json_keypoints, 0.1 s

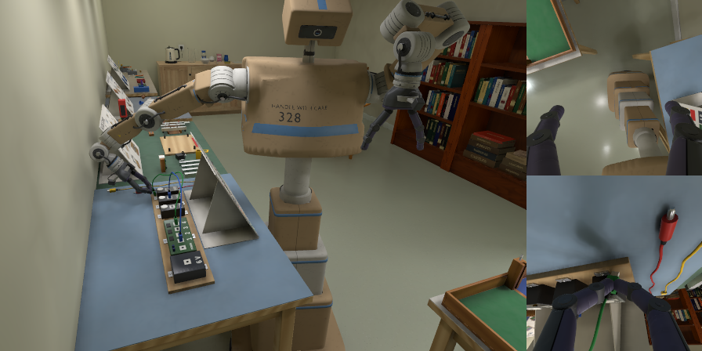R -98 -582 44, -4 70 -72, -100 2 8, 0, tips 0 -8 145, 0 6 145. L 380 152 417, 0 0 -100, 0 -100 0, 126, tips 0 75 146, 0 -74 147. Base. Camera 1165 -273 705, -90 11 -43, 10 99 4
{"right": {"points": [-92.5, -665.8, 129.6, -87.7, -582.5, 42.7, -107.6, -582.1, 44.3], "thumb": [0.0, -8.1, 144.9], "index": [0.0, 5.7, 145.3]}, "left": {"points": [380.4, 152.1, 536.8, 380.2, 79.2, 416.7, 380.2, 225.3, 416.9], "thumb": [0.0, 74.6, 146.0], "index": [0.0, -74.1, 146.5]}, "base": [0.0, 0.0, 0.000]}

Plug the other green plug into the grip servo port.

{"right": {"points": [-70.5, -665.2, 128.3, -70.4, -581.8, 38.9, -116.1, -586.7, 46.4], "thumb": [0.0, -22.3, 145.5], "index": [0.0, 21.1, 146.3]}, "left": {"points": [380.7, 152.1, 536.6, 380.5, 79.1, 416.6, 380.5, 225.2, 416.6]}, "base": [0.1, 0.0, 0.000]}
